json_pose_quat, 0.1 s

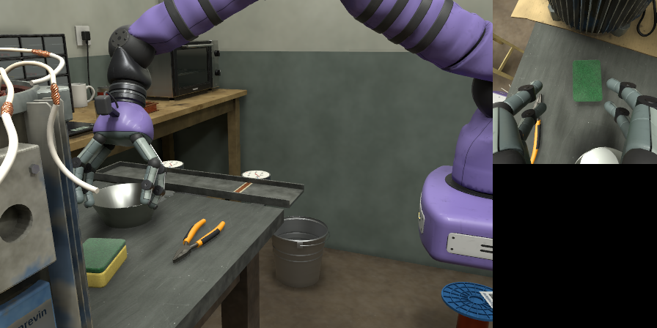R 604 346 106, -16 47 -87, 95 30 -1, 88, tips 18 -52 147, 18 52 147, -18 52 147, -18 -51 147. Camera 162 848 348, 39 -88 -29, -92 -40 -1
{"arm": {"position": [0.604, 0.346, 0.106], "rotation": [0.209, -0.571, -0.780, -0.150], "gripper": 0.088, "thumb": [0.018, -0.052, 0.147], "index": [0.018, 0.052, 0.147], "middle": [-0.018, 0.052, 0.147], "ring": [-0.018, -0.051, 0.147]}}

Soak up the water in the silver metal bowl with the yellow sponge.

{"arm": {"position": [0.620, 0.353, 0.085], "rotation": [0.207, -0.571, -0.780, -0.152], "ring": [-0.018, -0.052, 0.147]}}
